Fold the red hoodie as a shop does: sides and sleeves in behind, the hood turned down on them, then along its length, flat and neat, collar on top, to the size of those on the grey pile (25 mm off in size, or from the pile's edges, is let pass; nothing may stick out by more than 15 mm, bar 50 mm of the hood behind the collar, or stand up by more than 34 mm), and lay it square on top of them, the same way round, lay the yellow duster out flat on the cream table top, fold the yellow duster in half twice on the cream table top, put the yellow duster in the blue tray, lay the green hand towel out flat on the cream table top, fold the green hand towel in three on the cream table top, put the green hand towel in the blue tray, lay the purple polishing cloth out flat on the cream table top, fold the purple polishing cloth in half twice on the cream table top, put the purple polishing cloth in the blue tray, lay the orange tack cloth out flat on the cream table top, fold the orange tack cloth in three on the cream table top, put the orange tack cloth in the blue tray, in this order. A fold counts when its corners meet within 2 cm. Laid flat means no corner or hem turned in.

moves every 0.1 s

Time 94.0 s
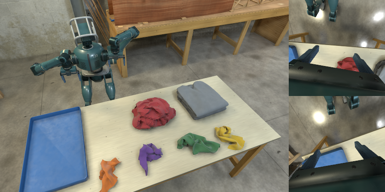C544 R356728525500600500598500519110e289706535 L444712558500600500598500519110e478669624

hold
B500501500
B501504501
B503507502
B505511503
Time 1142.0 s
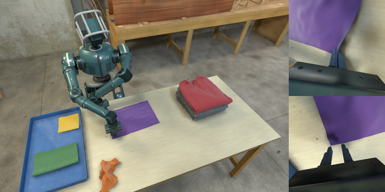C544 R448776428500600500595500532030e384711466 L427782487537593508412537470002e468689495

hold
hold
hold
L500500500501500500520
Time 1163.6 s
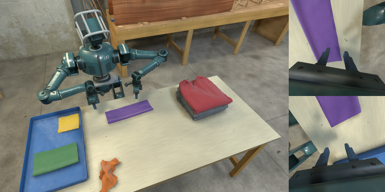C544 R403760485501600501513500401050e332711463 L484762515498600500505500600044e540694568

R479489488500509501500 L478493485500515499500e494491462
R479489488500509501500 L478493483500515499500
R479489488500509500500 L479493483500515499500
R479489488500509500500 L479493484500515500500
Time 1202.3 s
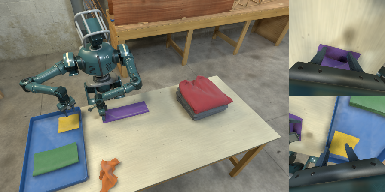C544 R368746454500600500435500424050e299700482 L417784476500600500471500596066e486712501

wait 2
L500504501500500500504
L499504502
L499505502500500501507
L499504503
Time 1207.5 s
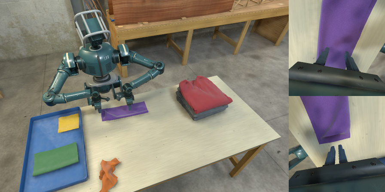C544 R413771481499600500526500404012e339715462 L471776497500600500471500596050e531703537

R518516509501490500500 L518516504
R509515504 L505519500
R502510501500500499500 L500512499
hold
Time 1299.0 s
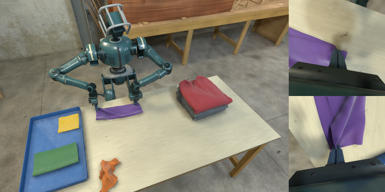C544 R402780492507597477527476407002e327710524 L482784513496600499592504538002e548712548

R500497499 L501501500
R501492499 L503497500
R501490498 L504494500
R500491498 L504491500
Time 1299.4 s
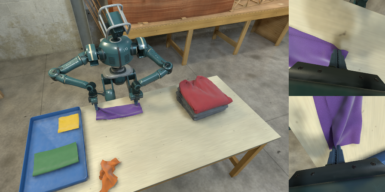C544 R402777492507597477527476407002e327710524 L483783513496600499592504538002e549712549

R500494499 L504490499
L505489499
L505488500
L505488500
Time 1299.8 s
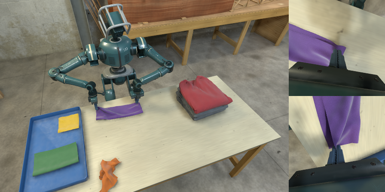C544 R402776492507597477527476407002e327709524 L485778513496600499592505538002e551709550

L504493500
hold
hold
hold
R500496499 L501497499498500500500
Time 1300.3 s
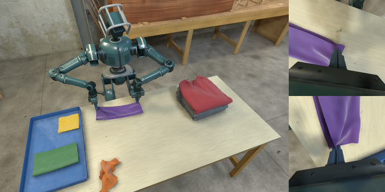C544 R402776492507597477527476407002e327709524 L486776513496600499592504538002e552708551

R501492497 L503493498496501500500
R501490497 L504490498495502500500
R501491497e501494497 L504490498495502500500
R501491497 L504490498496502500500
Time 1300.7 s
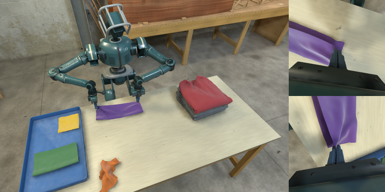C544 R403772490507597477527476407002e327707523 L487772512496600492593507536002e554706553

R501491497 L504490497496502500500
R501490496 L504490495496502500500
R502490495 L504490494496502500500
R502490494 L504490493496502500500
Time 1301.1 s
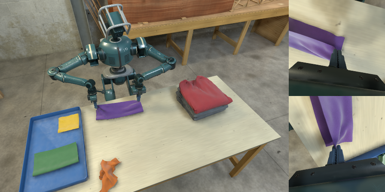C544 R403768489507597477527476407002e328706522 L489768510495599486594509532002e556704554

R502490494 L503491493496502500500
R501491494 L502491493496502500500
R501491495 L502491494496501500500
R501494497 L502495496
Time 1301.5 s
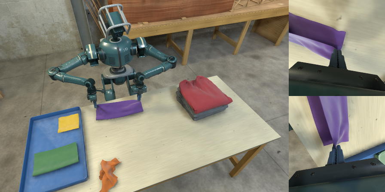C544 R404763486507597477527476407002e329705521 L490764507495598480595511529002e558702556

hold
L500500500
hold
L500500500500501500500
hold
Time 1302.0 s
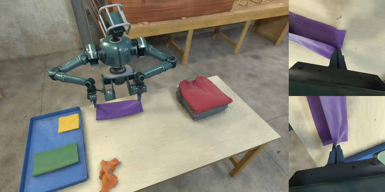C544 R404763486507597477527476407002e329705521 L490763507495598480595511529002e558701556

hold
hold
hold
R499504503 L499503503
R498508505500501500500 L499507505
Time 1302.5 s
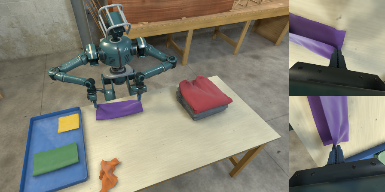C544 R404764487507597477527476407002e329705521 L490764507495598480595511529002e558702556

R498508505500502500500 L499508505
R498508505 L498507505
R498508506500501500500 L498507506
R497508506 L498508506
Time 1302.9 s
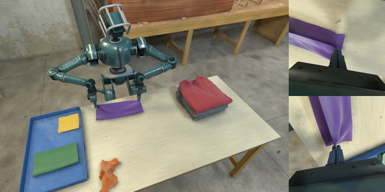C544 R403768489506597477525476406002e328706523 L489768510495598480595511529002e558704556

R498508506500501500500 L499509506
R498508505500502500500 L500508505500501500500
R498509504 L499508504502502500500
R498509503 L498509504503502500500
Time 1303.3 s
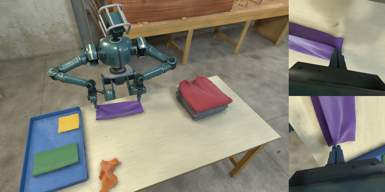C544 R402772491506597477523476406002e327707524 L489772512495598482596510527002e558705557

R498510504 L497510504503503500500
R499509504 L498510504503503501500
R500509504 L498510504503503501500
R499509504 L498510504503503501500
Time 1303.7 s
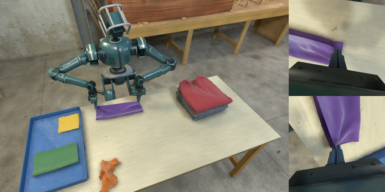C544 R401776493506597477523476406002e327708524 L488776514493599487597510523002e557708556

R499510503 L498510502502502500500
R499511501 L498511501
R500512500 L499512500
R500511501 L499511500
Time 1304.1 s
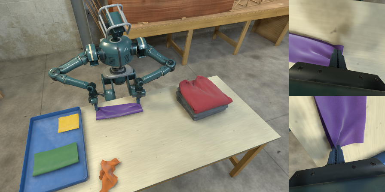C544 R401781494506597477523476406002e327710524 L487781514493599488597510522002e556710556

R500507501 L499506500
hold
hold
L501500500
R500500500500500500507 L501500500500500500515
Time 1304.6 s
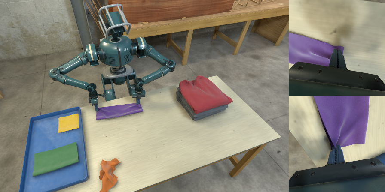C544 R401782494506597477523476406002e327710524 L487782514493599488597510522002e556711555

L501501500500500500507
R500501499 L502502499
L503502499
R500501500500500500514 L503501499500500500514
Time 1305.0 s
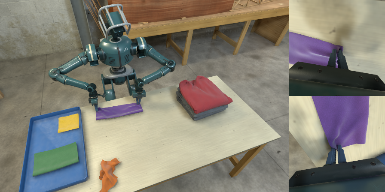C544 R401782494506597477523476406008e327711524 L488783514493599488597510522008e556711556

R500501502 L503500500
R499500503 L503500500
R499499503 L503500500
R499499504 L504500501
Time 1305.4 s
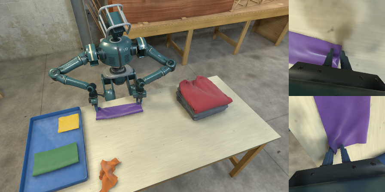C544 R401782495506597477523476406022e327710525 L489783514493599488597510522022e557711557

R498499508503500501500 L507500502
R497499511506499502500 L510499503
R497499511507499502505 L512499504
R497497511508500502504 L512498504500500500504
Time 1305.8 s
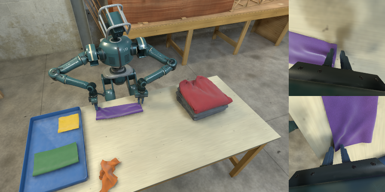C544 R400782499504599484524483404023e327710525 L494783515493599488597510522022e560710560

R498489506507498501500 L511490503
R499481502506496501500 L510482503e507486507
R499476500506496502500 L510479504
R500477500505496502500 L510480503
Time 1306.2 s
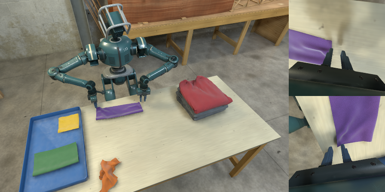C544 R399776501502600493528492404026e327707524 L498777517493599488597510522026e563705564

R501486500503497501500 L506488502
L502496500501500500500
hold
hold
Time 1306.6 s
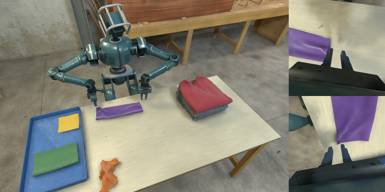C544 R399771500501600497531497405026e327706524 L500773517493599488597510522026e564704566

hold
hold
R502504498501501500482
R503507495501503500500
R504508494501503500500
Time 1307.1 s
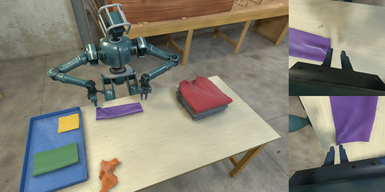C544 R400772500501600497530497405015e328707523 L500773517493599488597510522026e564704566

R504509494502502500500
R504508495502503500500
R504508495
R503509496501501500500
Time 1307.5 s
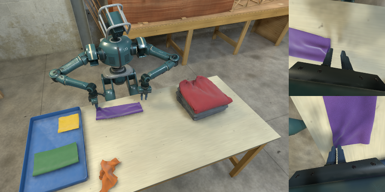C544 R402776497501600500526500403006e331710520 L500773517493599488597510522026e564704566

R502510498
R500511499
R500511499
R500510499
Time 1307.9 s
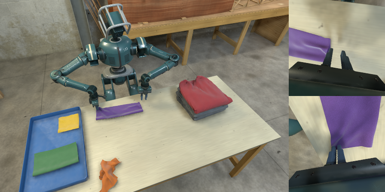C544 R402781496500600501525501403006e332712519 L500773517493599488597510522026e564704566

R501510499
R501506500
hold
hold
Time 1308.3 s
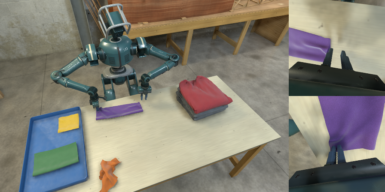C544 R402784496501600501526501403006e332713519 L500773517493599488597510522026e564704566

R500501500
R500502500
R500502500
R500502500
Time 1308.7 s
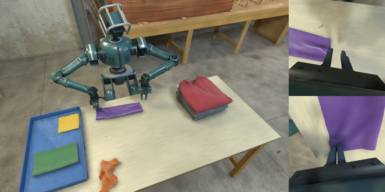C544 R402784496501600501526500403006e332713519 L500773517493599488597510522026e564704566

R500503500
hold
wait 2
R499496500500500501500
R500488501500500501509
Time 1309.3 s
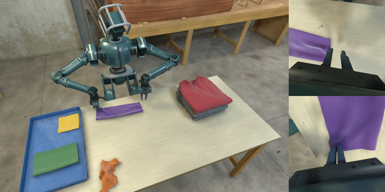C544 R402784496500600501526501403006e332713519 L500773517493599488597510522026e564704566

R505480501500497500500
R510476501500493500500
R512475500500491500500
R511477500500491500500 L500500500
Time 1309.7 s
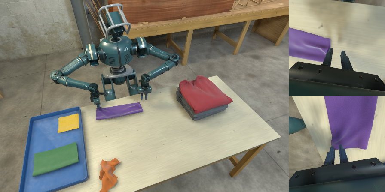C544 R406774497500600500534500406015e334711517 L500773517493599488597510522026e564704566

R506486500
R502496500500498500500
hold
hold
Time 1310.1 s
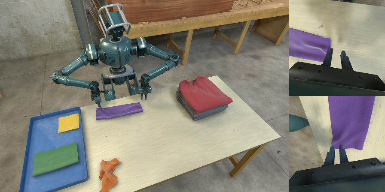C544 R407770497500600500539500408015e335710516 L500773517493599488597510522026e564704566

R495506504501506500493
R491511508502512500500
R490513509502513501500
R490513509502513501500
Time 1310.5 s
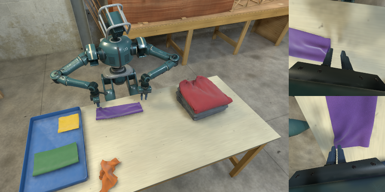C544 R404774499499600502526502403006e333711518 L500773517493599488597510522026e564704566

R490513509502513500500
R491513509502511500500
R494515506501507500500
R499516502
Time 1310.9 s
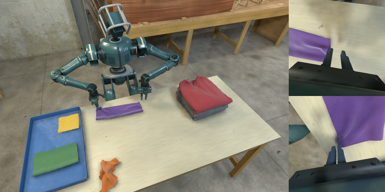C544 R401780503500600505510505401006e330712521 L500773517493599488597510522026e564704566

R500510500
hold
R500500500
hold
hold
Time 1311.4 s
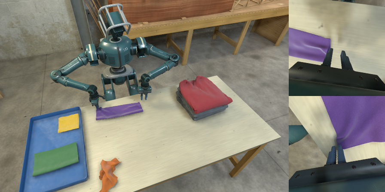C544 R401783503500600505510505401006e330712521 L500773517493599488597510522026e564704566

R500502500
R501504500501500500500
R501504500
hold
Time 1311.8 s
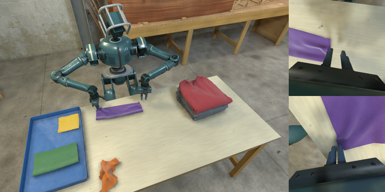C544 R401784503500600506510506401006e331713521 L500773517493599488597510522026e564704566

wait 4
R499501500
hold
R500502500
hold
R500501500
R499501499
